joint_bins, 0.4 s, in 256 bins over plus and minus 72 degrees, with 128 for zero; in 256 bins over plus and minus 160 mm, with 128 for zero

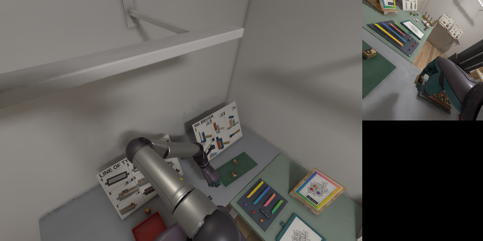R joints -17 91 -53 96 -137 -61 -66, 308 -229 95, -13 -4 -99, -96 -25 14, 12, tips 15 28 124, 15 65 125, 6 45 63, -10 42 56, -22 42 51. Torso joints 884. Base. Camera 17 118 975, 65 -32 -69, -44 -90 0

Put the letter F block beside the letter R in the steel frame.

115 132 137 132 132 126 141 0 128 128 128 128 128 128 128 128 128 128 128 128 128 128 128 128 128 128 128
